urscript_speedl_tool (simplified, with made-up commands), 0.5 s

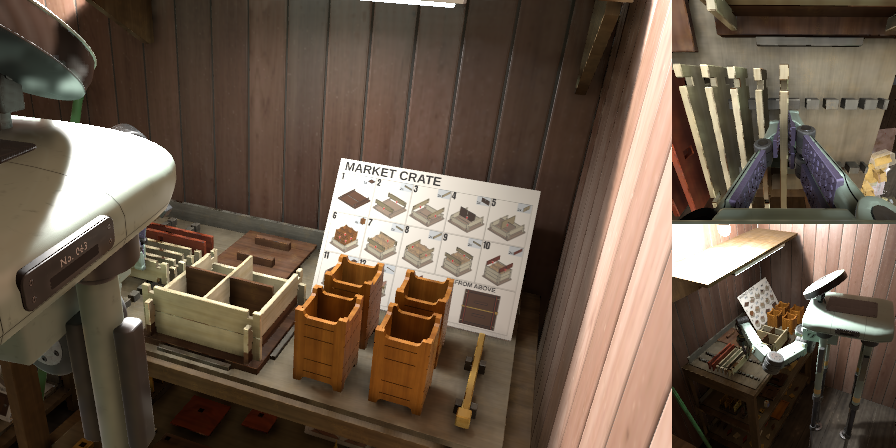R -379 582 1064, 0 100 -1, -34 -1 -94, 8. Base. Camera 663, 2 41 91, 100 -6 0

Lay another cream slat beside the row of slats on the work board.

speedl(in_tool([0.001, -0.002, 0.018, 0.00, 0.00, 0.00]), a=5)
rq_move(255)
set_base([0.000, 0.000, 0.000])
